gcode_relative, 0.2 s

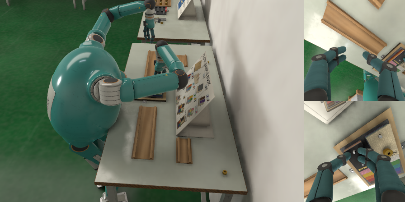R 416 76 910, -1 0 -100, -80 -60 1, 16, tips 0 -17 145, 12 16 147, -12 15 147. L 450 380 1043, 0 0 -100, 13 -99 0, 40, tips 0 29 145, 12 -28 146, -12 -28 146. Base. Camera -58 -1113 1813, 26 72 -64, 94 -33 1

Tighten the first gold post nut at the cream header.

T1 G91 G1 X-0.1 Y-0.1 Z3.1 A0.0 B0.0 C0.0 S16.2
T2 G91 G1 X0.0 Y0.0 Z0.0 A0.0 B0.0 C0.0 S39.6
